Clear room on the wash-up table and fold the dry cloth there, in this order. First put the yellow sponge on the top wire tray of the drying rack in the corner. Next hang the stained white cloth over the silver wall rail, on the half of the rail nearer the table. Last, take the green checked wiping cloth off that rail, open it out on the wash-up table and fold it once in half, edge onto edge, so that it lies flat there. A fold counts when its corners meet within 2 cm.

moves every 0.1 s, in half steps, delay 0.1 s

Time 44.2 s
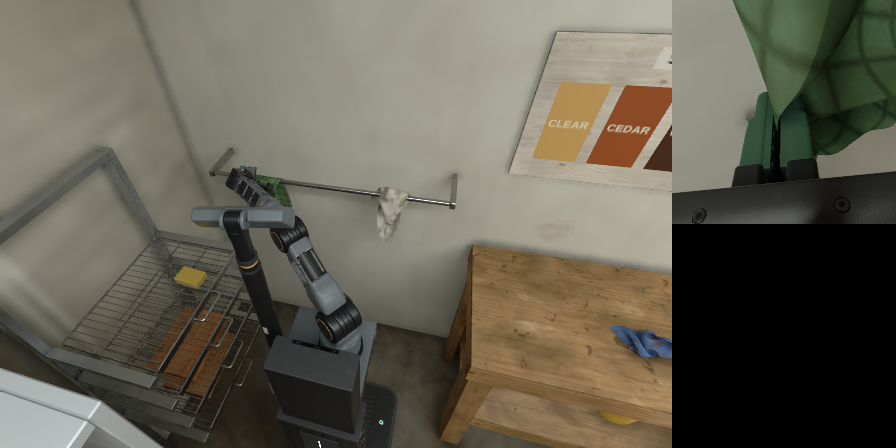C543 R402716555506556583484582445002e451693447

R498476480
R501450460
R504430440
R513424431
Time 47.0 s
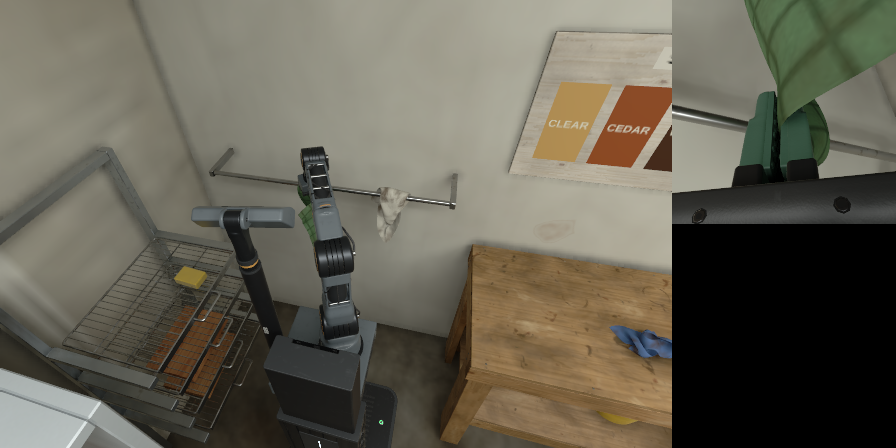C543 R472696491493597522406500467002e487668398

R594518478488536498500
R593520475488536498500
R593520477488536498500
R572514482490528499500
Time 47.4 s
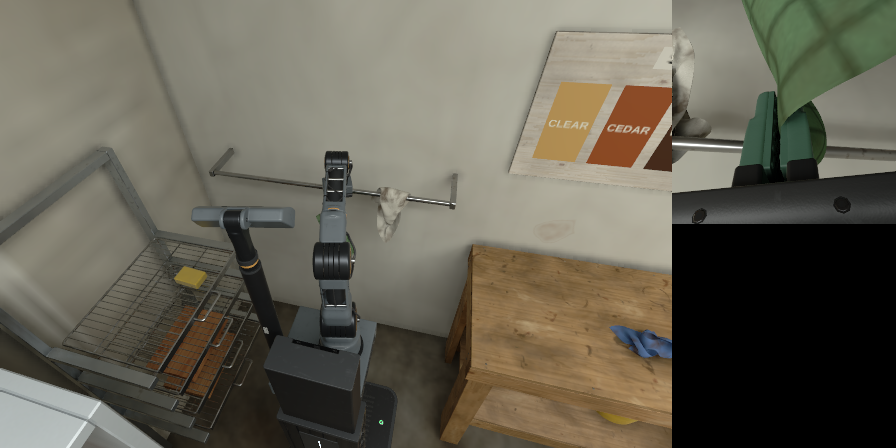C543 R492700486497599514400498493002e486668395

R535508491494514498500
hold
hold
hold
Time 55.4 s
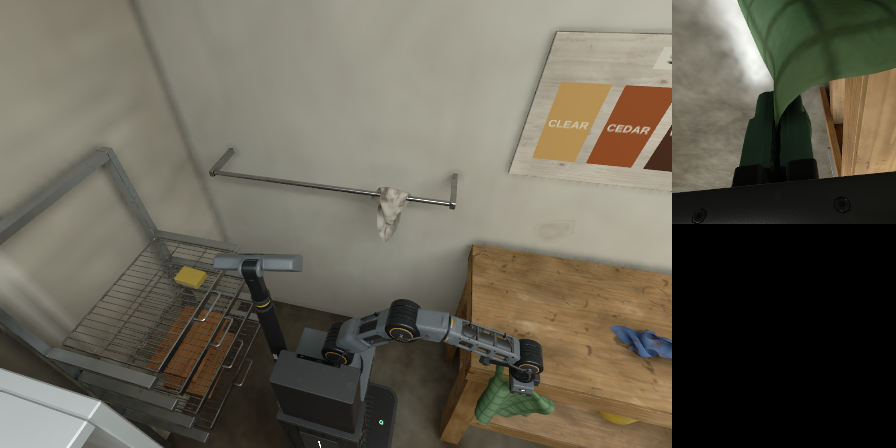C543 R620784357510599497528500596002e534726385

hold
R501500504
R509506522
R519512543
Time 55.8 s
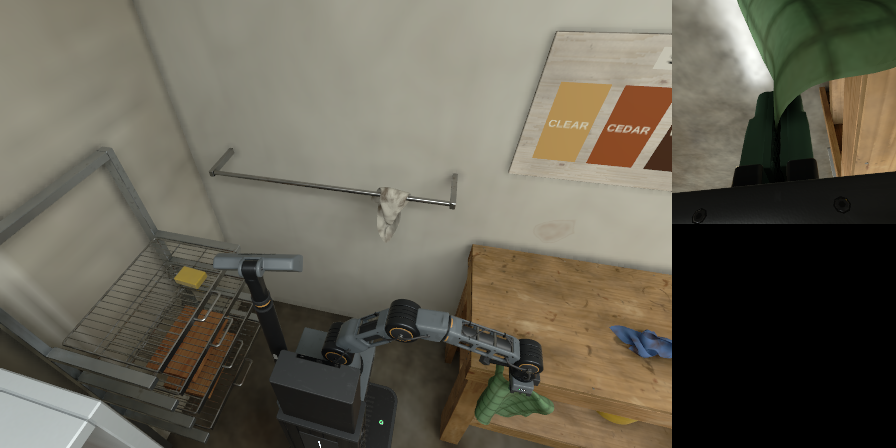C543 R620784358510599497528500596002e534726385

R526516560
R527518569
R527518570
R527520569
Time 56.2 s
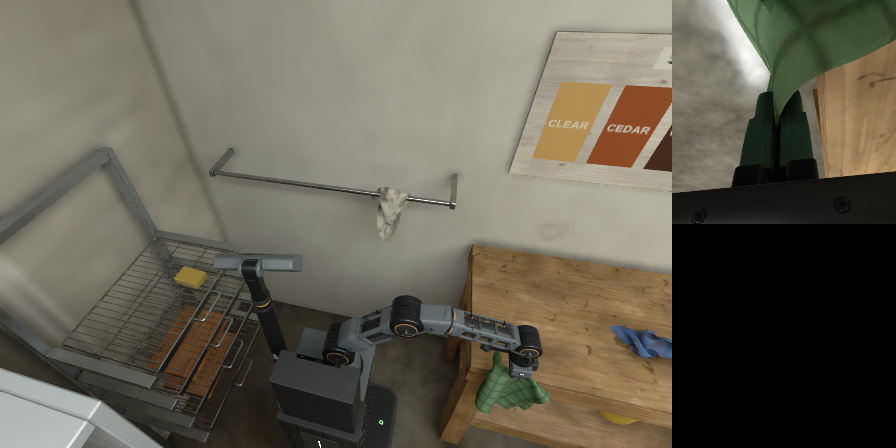C543 R626787371510599497528500596002e538727390

R525520568
R522520565
R520522564
R519522562501500498500
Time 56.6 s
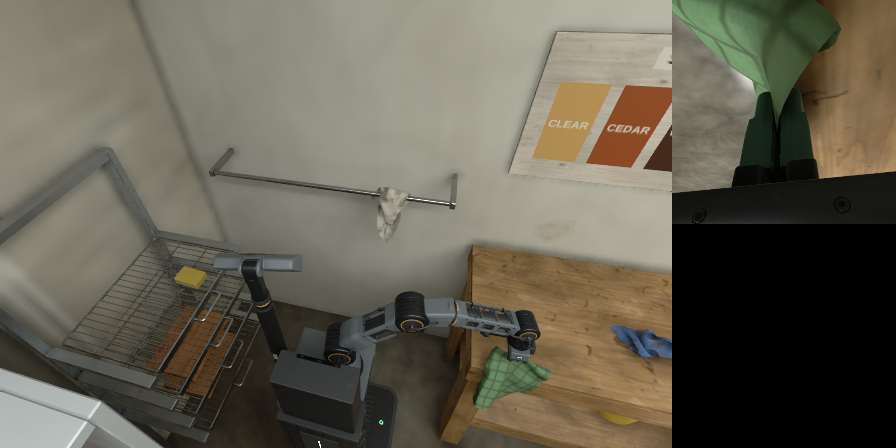C543 R631792386510599497528500596002e542730395

R519522562
R517520561
R517522561503500499500
R519522562
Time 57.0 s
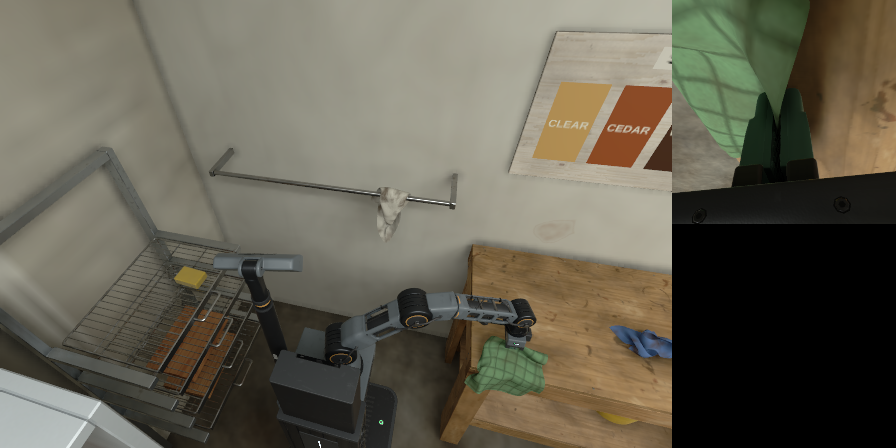C543 R635797399511599497528500596002e545733400

R518522559
R517520561501500498500
R515518554
R513516543
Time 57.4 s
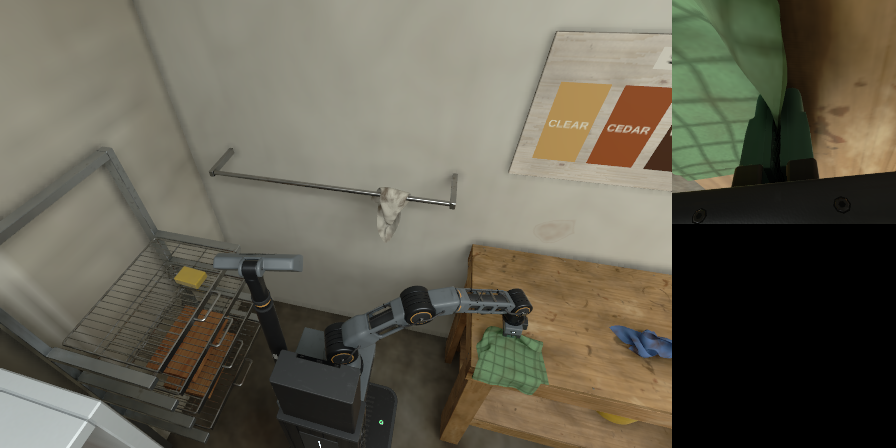C543 R639801412512599498528499596002e549738406

R507510523503500499500
hold
R500498500
hold
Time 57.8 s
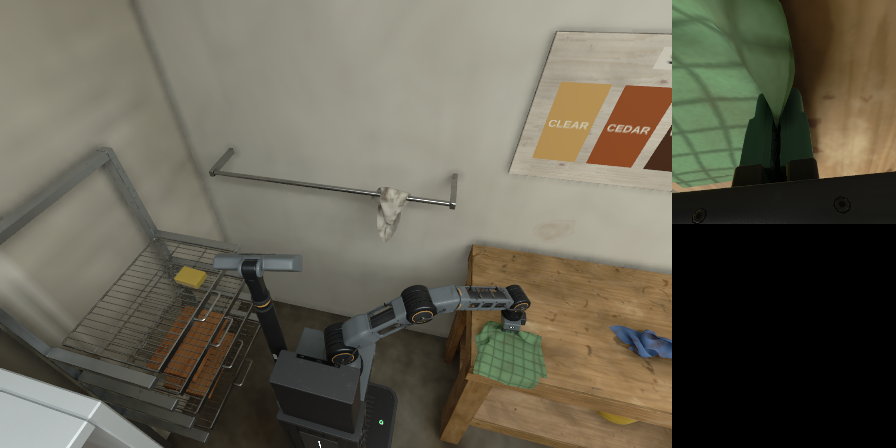C543 R640803417512599499528498596002e550741408

hold
hold
hold
hold
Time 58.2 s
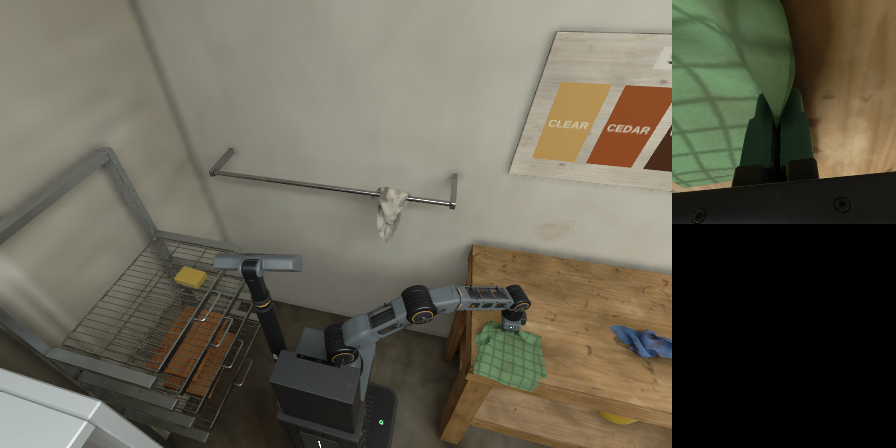C543 R640803417512599499528498596002e550741408

hold
hold
hold
R500500500500500500532
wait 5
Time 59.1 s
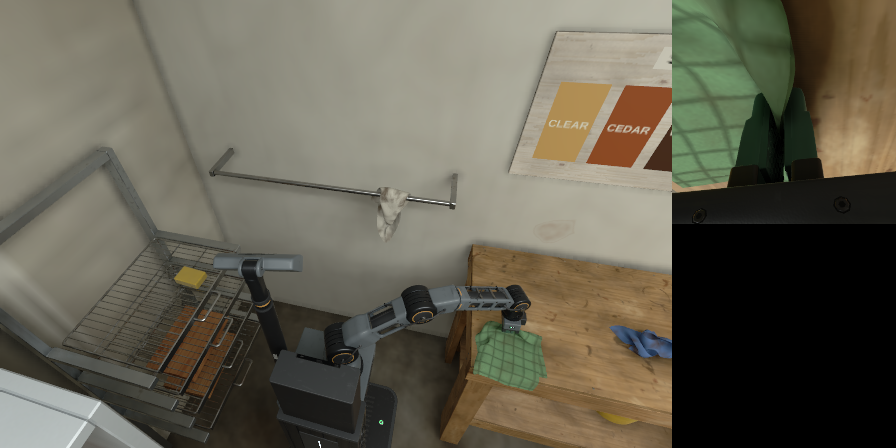C543 R640803417512599499528498596010e550741408

hold
hold
hold
hold
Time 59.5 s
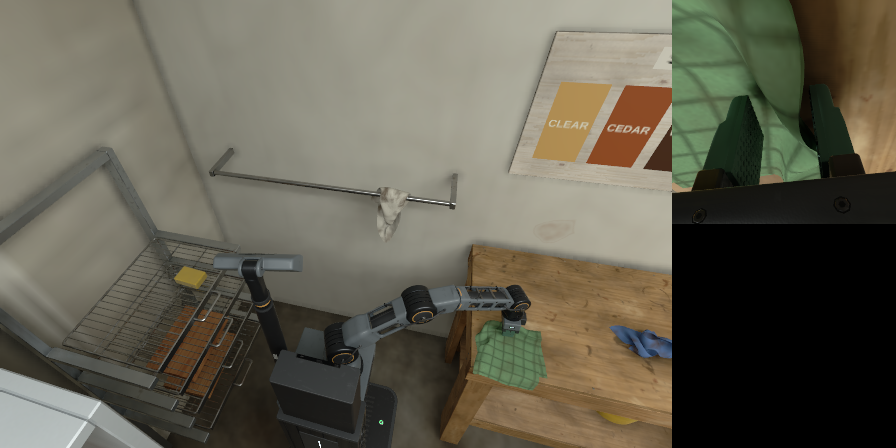C543 R640803417512599499528498596034e550741408

hold
R500476500
R499450497500500500503
R490438480511500499500
R485442459522498499509
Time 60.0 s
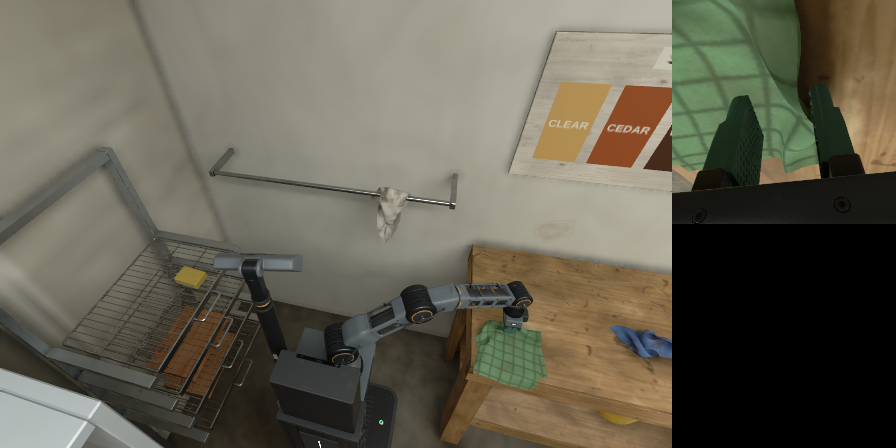C543 R640796416512599500528497596034e550740408

R480460440530498498500
R477482433535498497505
R474494428537498496500
R475494426539498497505
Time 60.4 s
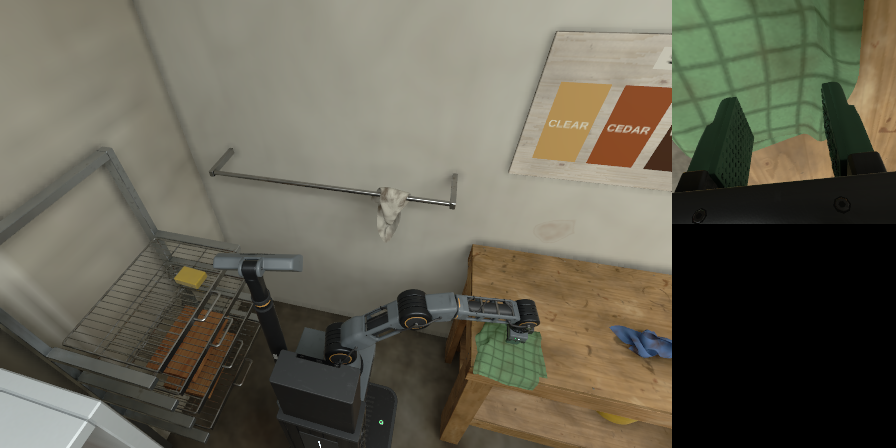C543 R636789403514596523526474593048e545733399

R475494430539496497500
R477496433537496496503
R478500440537498496500
R482506447538498494500
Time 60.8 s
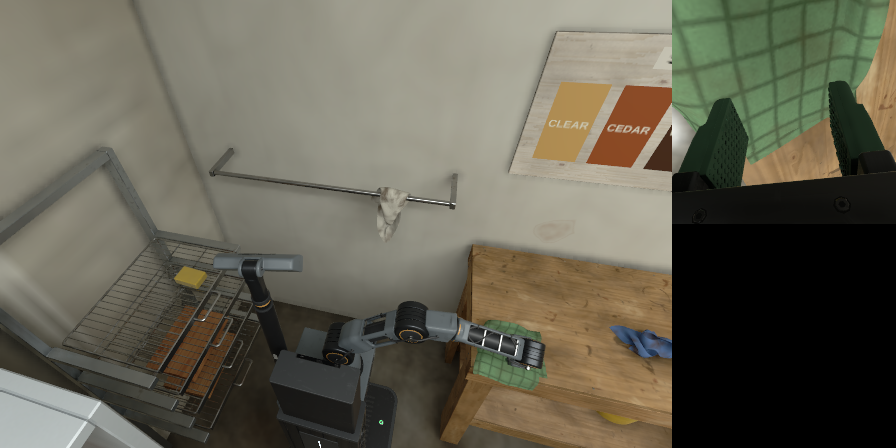C543 R630788388517585550523447582056e541731387

R485510457537498492500
R488514462537500492500
R490518467537500492500
R491520470536500489503
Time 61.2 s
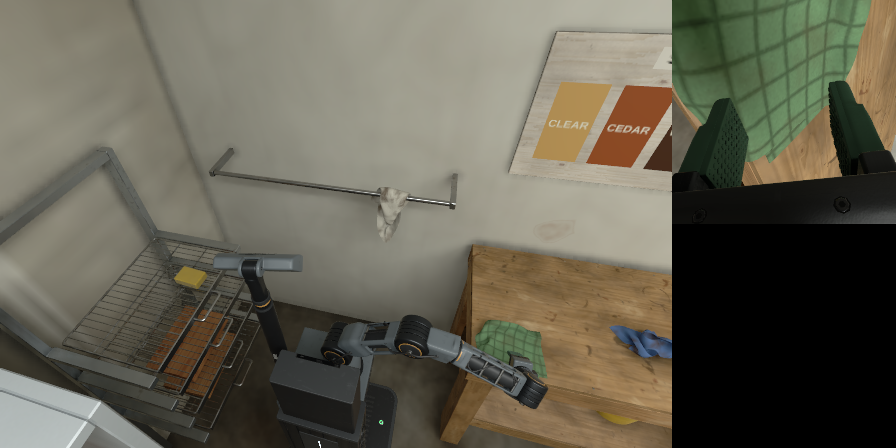C543 R627790378521566572519425563056e541735378

R491518470536500489500
R492516468536500489500
R492518468535500491500
R491516470533500490500
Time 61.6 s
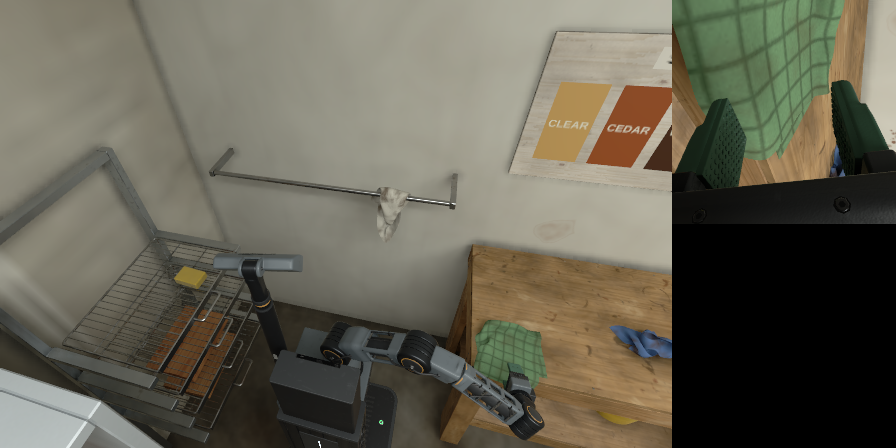C543 R625794371526543587512410541059e543742369

R493512477526500492500
R494508485519500494500
R496504492
R499502497504500499500
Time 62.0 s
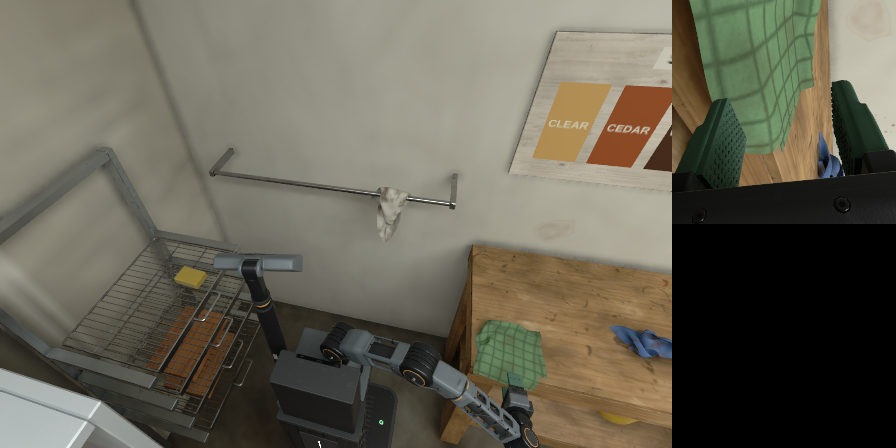C543 R624797367528525593507403524059e545749363

hold
hold
R502494505490500503500
R505490510481500506500
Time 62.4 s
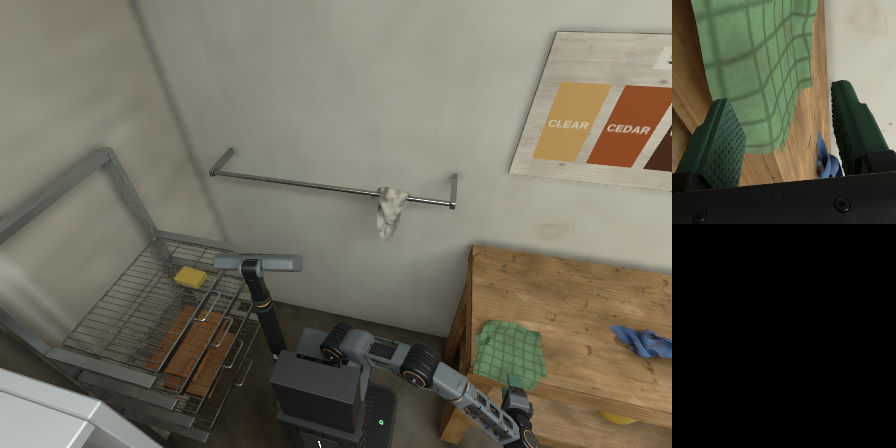C543 R624797367528525593507403524059e545750363

R509484518474500508500
R511482518467500510500
R511478518463500510500
R510476520463500510500
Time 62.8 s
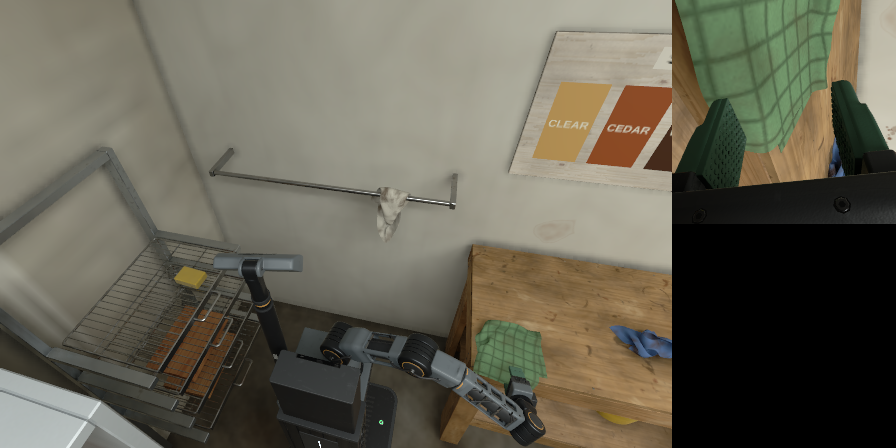C543 R626793370525546585513411544059e544744367

R510476520463500510500
R511478518463500510500
R514482520463502510500
R517486523463502508503
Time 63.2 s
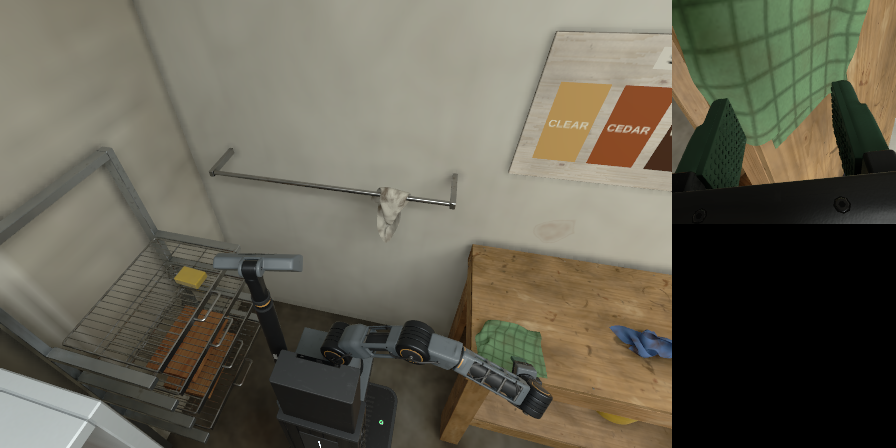C543 R628788374520570569520428567059e542737375

R522494529463502504500
R529502533461504502505
R536508538462504500500
R538512538463504498500
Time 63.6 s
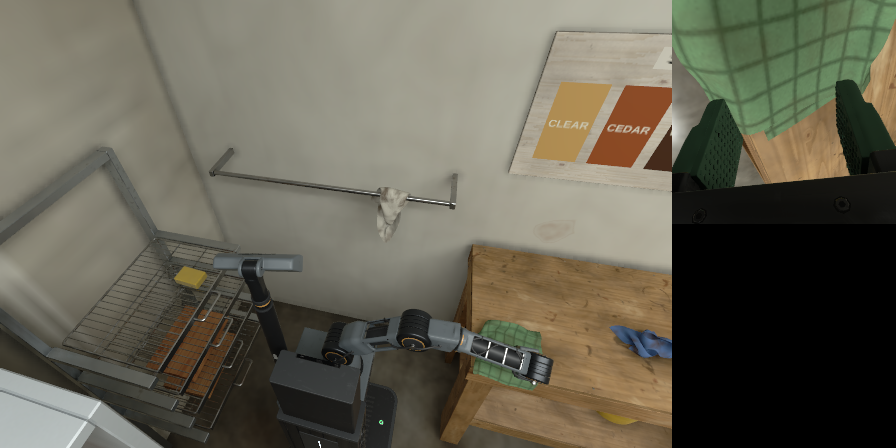C543 R634788381519587545523451584064e543735382

R539514539463506496500
R539512539461506495504
R538512538461504495500
R538516538463504498500
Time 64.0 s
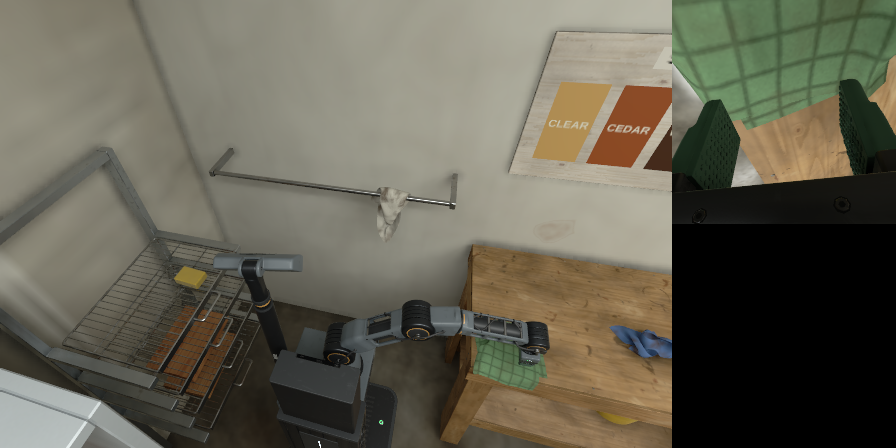C543 R642790389522596518525476594068e546736391

R538524536465506496500
R536536529470504496500
R526546517482502498500
R515552505492502499500
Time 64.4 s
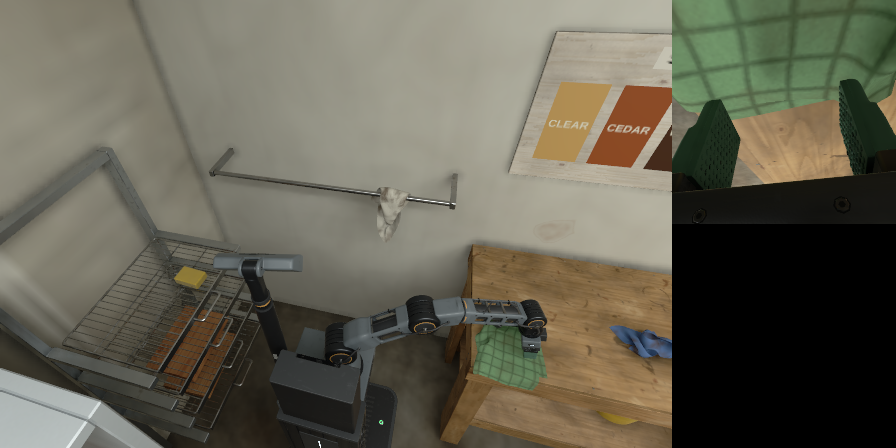C543 R650797397525597494528499596068e552743400

R511548499
R504540499
R484524503
R461508510
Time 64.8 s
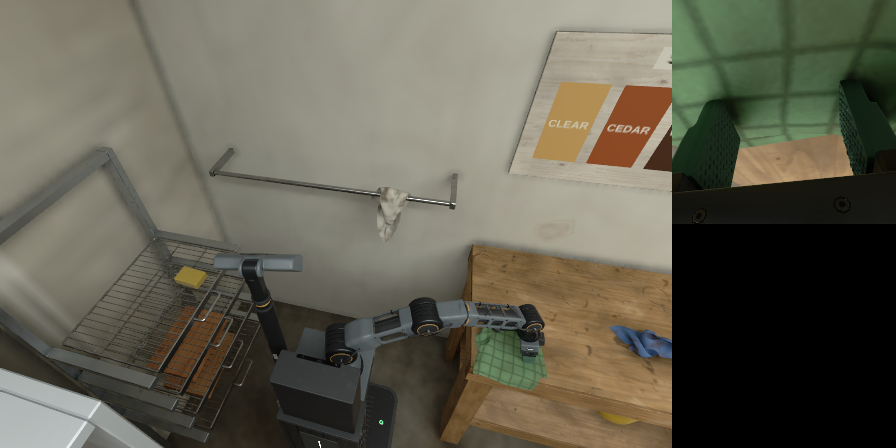C543 R652806397525597492528500596068e555747401

R444508517
R438508519
R437508518
R435510518
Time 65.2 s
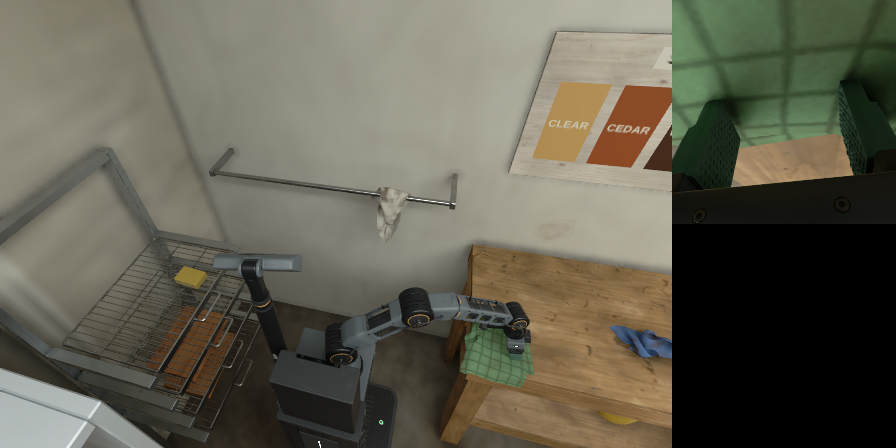C543 R640806400526596492528500596068e547735402

R434510520
R434510520
R435510518
R437510518
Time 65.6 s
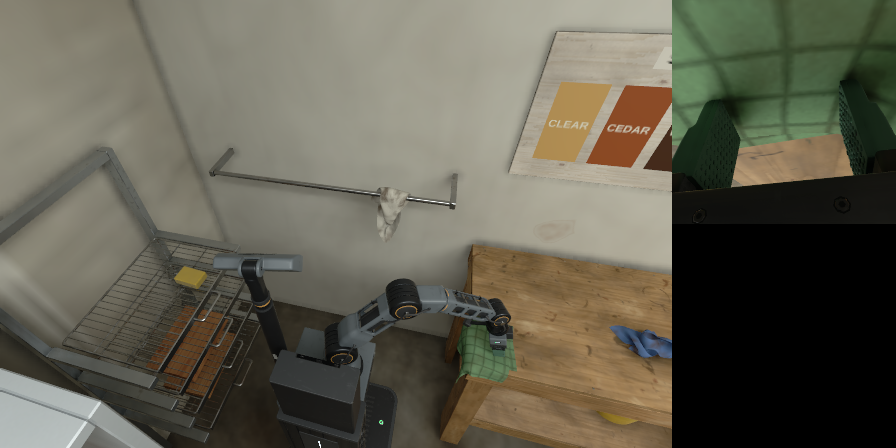C543 R627805404526596492528500596068e537725404

R444510517
R453510513
R470510509
hold
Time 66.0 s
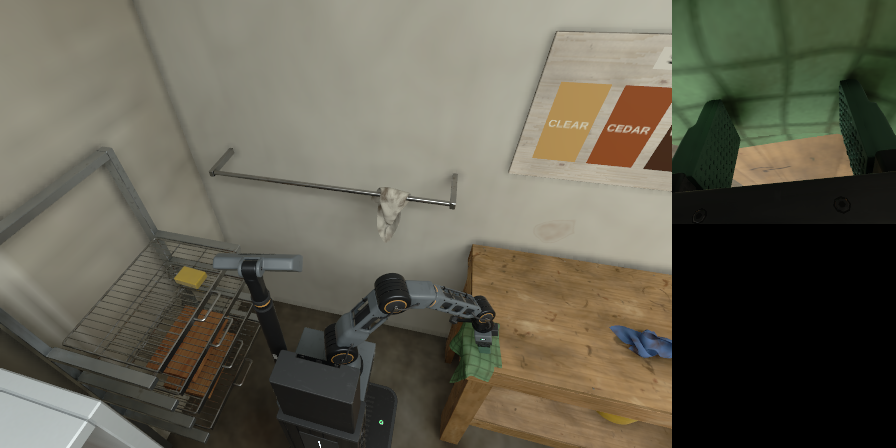C543 R616805407526596492528500596068e528719405

hold
hold
hold
hold
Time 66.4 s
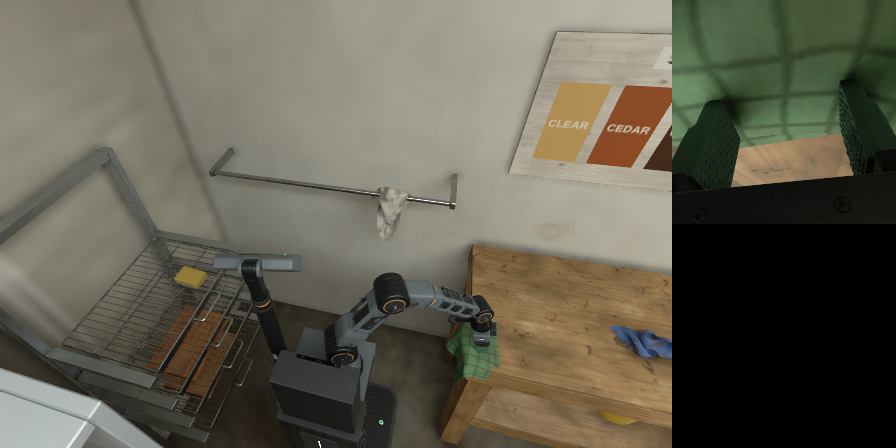C543 R616805407525596492528500596068e527719405

hold
R500510500
R516510495
R536510489
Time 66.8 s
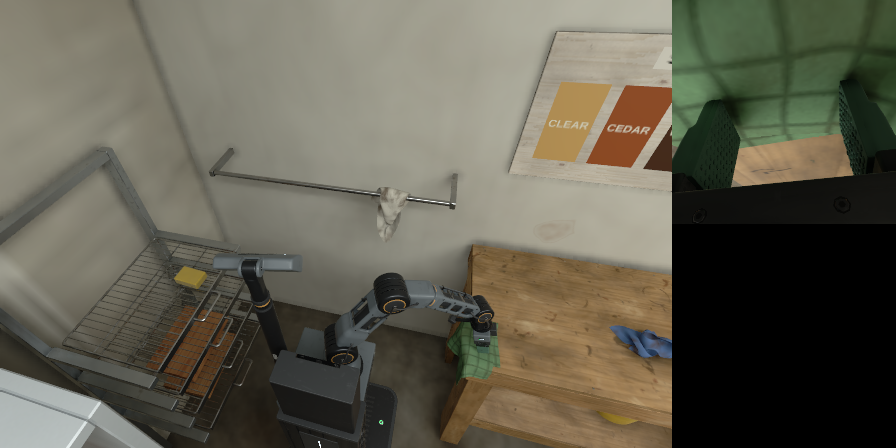C543 R616805407525597492528500596068e527719405

R552510484
R557510482
R559508482
R561508483
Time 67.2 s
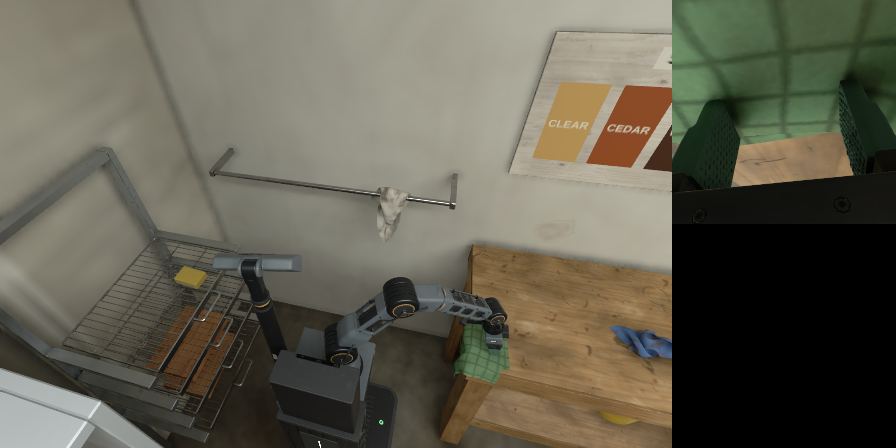C543 R627805404524597492528500596068e535724404

R559508482
R560508480
R562508481
R559508482
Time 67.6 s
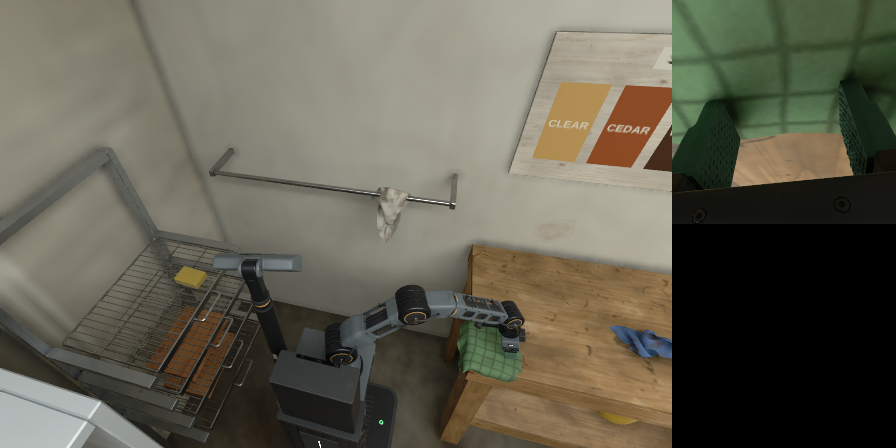C543 R639806400524597492528501596068e544732403

R559508482
R559508482
R552508484
R543504487
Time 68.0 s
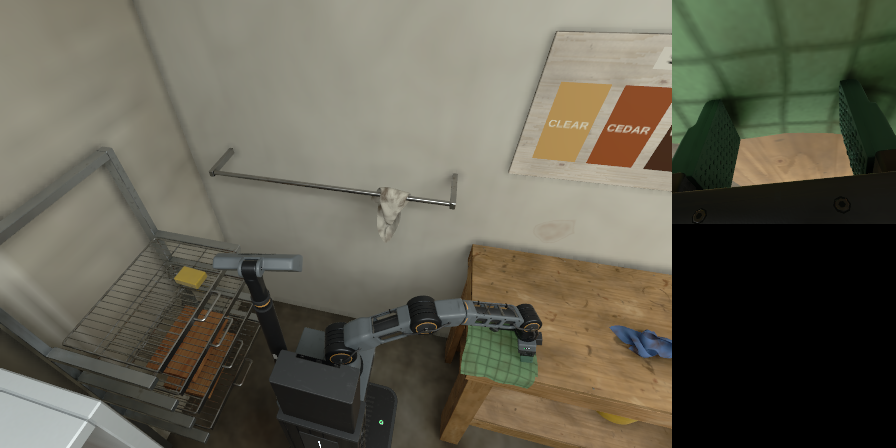C543 R651806397524597492528501596068e554745401

R526484492
R508462496503500499500
R487440494511498499500
R475436487521496501500
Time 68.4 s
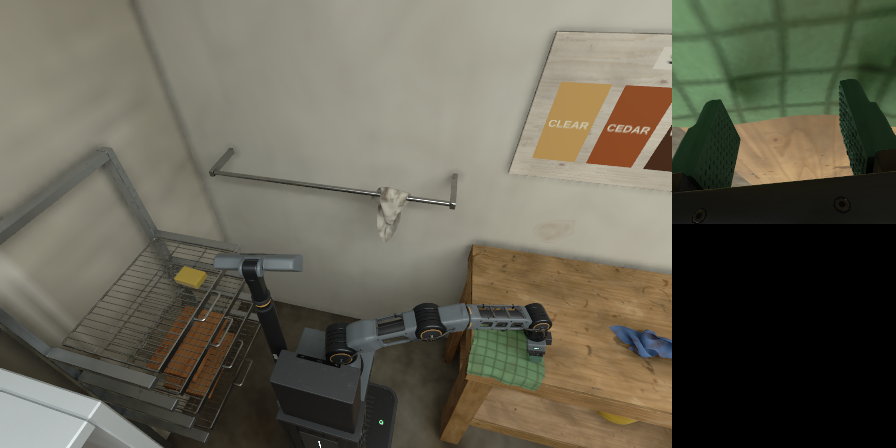C543 R655800395524597494528499596068e558754400

R465456479528496503500
R459478477532496505496
R455486476535496504500
R455486476537496504494
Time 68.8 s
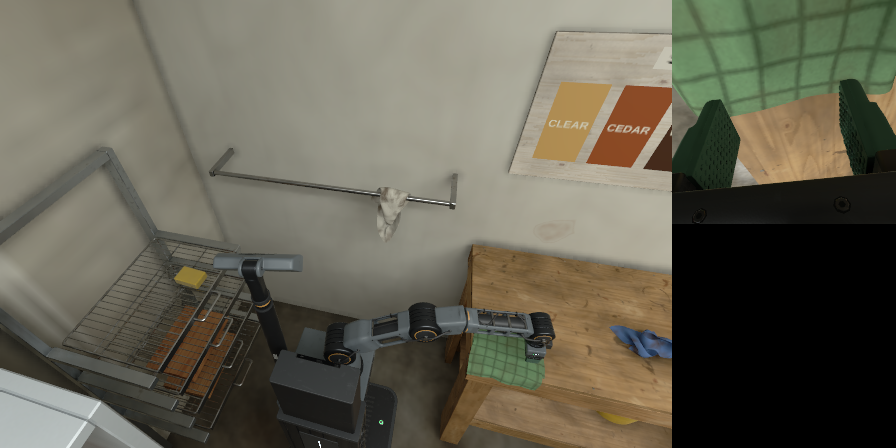C543 R647792391522596516526479594068e553744394

R455486476536494506500
R457488477534494505494
R458490475535496502500
R460492476537496502500
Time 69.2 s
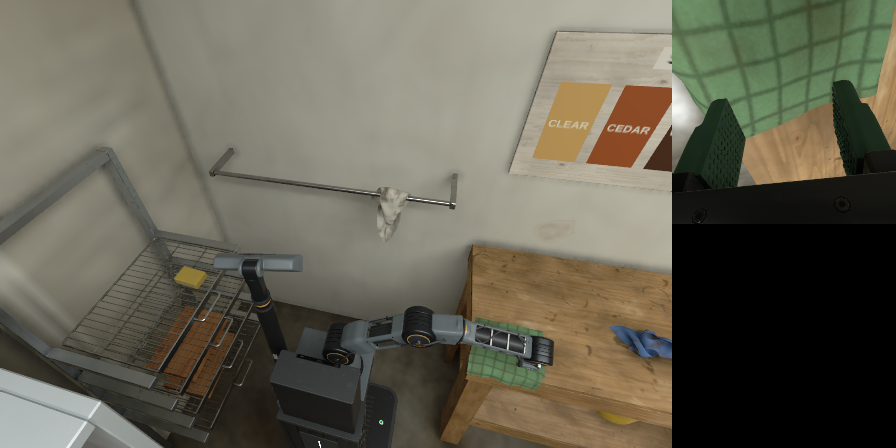C543 R638789386519589542524455586061e547738387

R469498474536496500500
R475506474535498495500
R480512472536498493500
R486514472535498491500
